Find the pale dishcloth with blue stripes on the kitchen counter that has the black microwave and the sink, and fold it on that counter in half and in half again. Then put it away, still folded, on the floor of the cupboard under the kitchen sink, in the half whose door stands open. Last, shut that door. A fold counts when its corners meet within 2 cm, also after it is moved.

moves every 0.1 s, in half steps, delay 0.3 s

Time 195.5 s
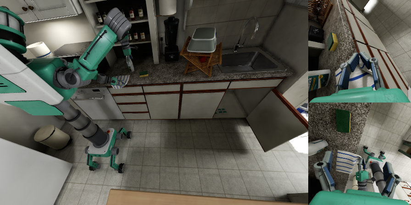C549 R431621486500600500503500400116e450531411 L401672475580557521479558421003e282601466

hold
hold
R478508505500500500492
R459520514500502500476
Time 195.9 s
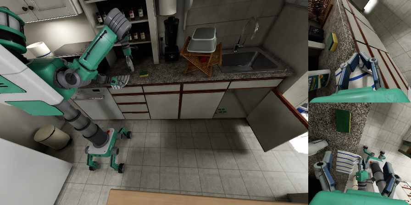C549 R431621486500600500503500400116e450532411 L401672475580557521479558421003e282601467

R438534525500504500500 L496498499
R424540532500506500461e465506571
R417544532500506500500e459512576
R418544530500506500460e456514575
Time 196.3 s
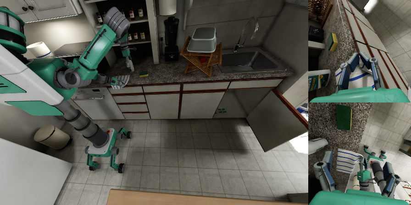C549 R426625488500600500502500400116e448531414 L401672475580557521479558421003e282601467

R420544531500504500478e452518574
R419546533502504501482e448522573
R422550529502506501500e446528571
R427554526
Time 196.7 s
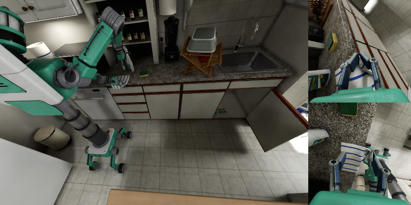C549 R409635496500600499498499400063e438531430 L401672475580557521479558421003e282601466

R434556524
R441560520
R445564519e460550552
R452566517e465556547
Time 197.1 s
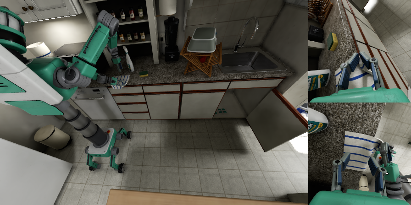C549 R393646502501600499495499400049e426535445 L401672475580557521479558421003e282601466

R468562510
R483552502
R494540498
R499528498
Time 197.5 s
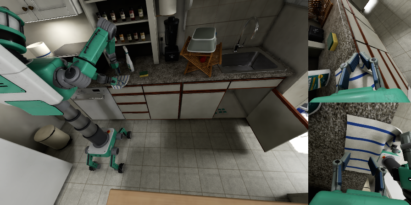C549 R383661507501600499495499400049e416544456 L401672475580557521479558421003e283601466

R499514498
hold
hold
hold
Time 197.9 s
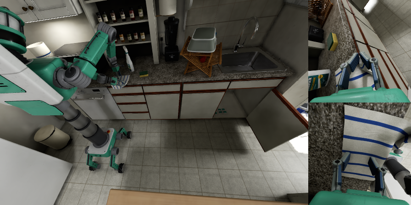C549 R382670507500600499495499400049e412550460 L401672475580557521479558421003e283601466

hold
hold
R498496499
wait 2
R499496498
hold
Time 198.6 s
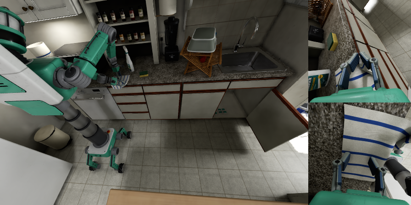C549 R382670507500600500495500400049e412551460 L401672475580557521479558421003e283601466

R501498498
R505506497500502500500
R511516499
R507514498
R503508497
R499504496
hold
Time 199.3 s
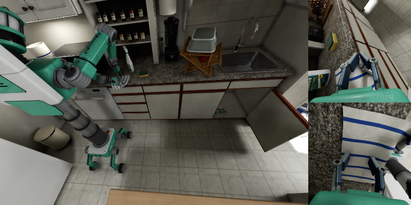C549 R383672507500600500494500400049e413552461 L401672475580557521479558421003e283601466

R499502496500500500500
hold
hold
L497496497500500500516
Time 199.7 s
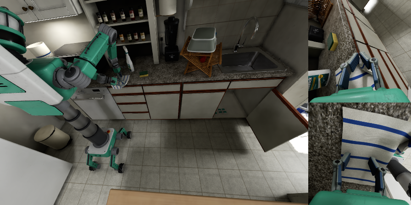C549 R384673507500600500494500400049e413553461 L401672475580557521479558421003e283601466

hold
hold
hold
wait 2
L498498499500500500516
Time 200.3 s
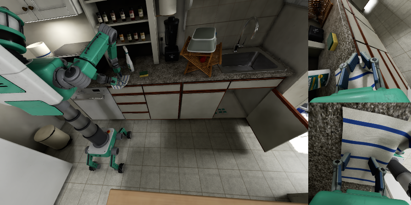C549 R384673507500600500494500400049e413553461 L401672475580557521479558421017e283601466

hold
hold
L499496498
L497494497
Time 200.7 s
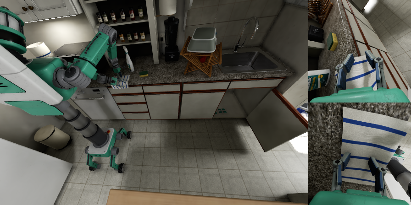C549 R384673507500600500494500400049e413553461 L401672475579557521479558421036e283601466

L487488493
L476478488
L465468483500500500503
L458462479500500500504e460478525
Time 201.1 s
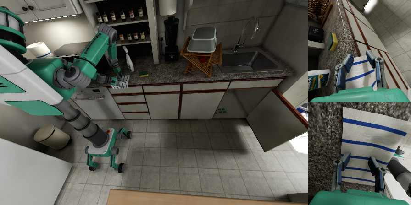C549 R384673507500600500494500400049e413553461 L401671474579557521479558421036e283601466

L454460478e460476525
L452460479500500500506e457478524
L440458484496496501500
L430454490491490502500
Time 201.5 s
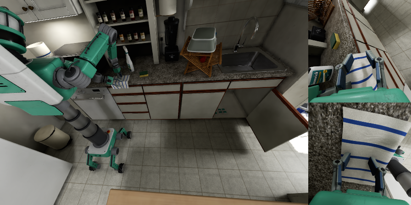C549 R384673507500600500494500400049e413553461 L393665471579557521479558421036e276597471

L416452497487484503500e435460527
L406450502484480504505e427458525
L400450509482478506500e422456521
L400452509482478506500e421454517
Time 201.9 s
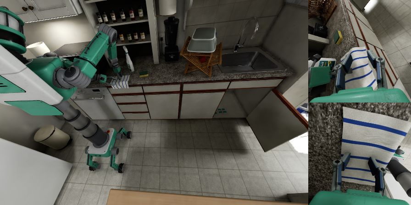C549 R384673507500600500494500400049e413553461 L380656468578559522482555418042e265591477

Re501510502 L400452509482478506500e418454512
L400452509482476506505e420450506
L400452509480476505500e415450501
L401452507480478505500e415448494
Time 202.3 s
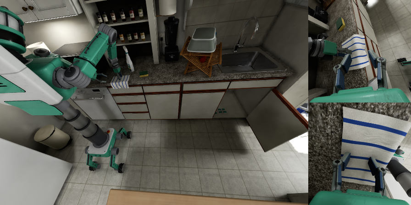C549 R384673507500600500494500400049e413553461 L360646470572564527494544410047e248582481

L399452509482478506500e410446489
L400450509482478506505e412444481
L400452509482476506500e411450475
L401452507482476506500e407448468
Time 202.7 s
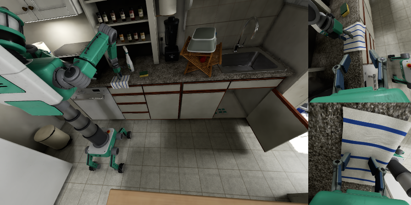C549 R384673507500600500494500400049e413553461 L339636472565570529508531405052e230572482

L401452507480478505500e405450459
L403452508480478505504e407454453
L417460507484480504500e425464456
L439470505488486505500e443476465
